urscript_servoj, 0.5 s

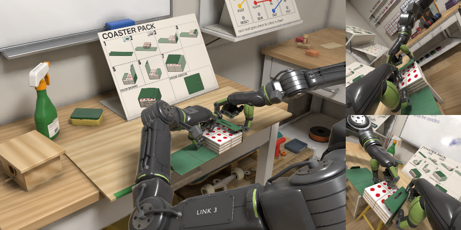R joints 87 50 -96 117 41 -40 70, 514 -76 48, 21 32 -92, 87 37 32, 31, tips 16 15 107, 16 79 107, 6 44 74, -10 40 66, -21 39 60. L joints 55 27 -46 86 98 -62 -46, 517 6 38, 6 -43 -90, -12 89 -43, 13, tips 17 -28 106, 17 -67 108, 6 -43 74, -10 -40 66, -22 -39 60. Torso joints 279. Base. Camera -166 672 615, 69 -55 -47, -62 -78 0
servoj([1.5233, 0.8778, -1.6702, 2.0418, 0.7107, -0.7009, 1.2157]) # right
rq_move(173) # right
set_thumb([0.016, 0.015, 0.107]) # right
set_index([0.016, 0.079, 0.107]) # right
set_middle([0.006, 0.044, 0.074]) # right
set_ring([-0.010, 0.040, 0.066]) # right
set_little([-0.021, 0.039, 0.060]) # right
servoj([0.9575, 0.4799, -0.8114, 1.5002, 1.7039, -1.0837, -0.8000]) # left
rq_move(222) # left
set_thumb([0.017, -0.028, 0.106]) # left
set_index([0.017, -0.067, 0.108]) # left
set_middle([0.006, -0.043, 0.074]) # left
set_ring([-0.010, -0.040, 0.066]) # left
set_little([-0.022, -0.039, 0.060]) # left
set_torso([0.279])
set_base([0.000, 0.000, 0.0000])

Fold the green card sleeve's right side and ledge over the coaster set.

servoj([1.5105, 0.8836, -1.6672, 2.0423, 0.6906, -0.7072, 1.2326]) # right
rq_move(174) # right
set_index([0.016, 0.078, 0.108]) # right
set_middle([0.006, 0.044, 0.073]) # right
set_ring([-0.010, 0.040, 0.065]) # right
servoj([0.9596, 0.4828, -0.8150, 1.4988, 1.7010, -1.0913, -0.7968]) # left
rq_move(215) # left
set_thumb([0.017, -0.024, 0.106]) # left
set_index([0.016, -0.072, 0.110]) # left
set_ring([-0.009, -0.040, 0.066]) # left
set_little([-0.021, -0.039, 0.060]) # left
set_base([0.000, 0.000, 0.0003])
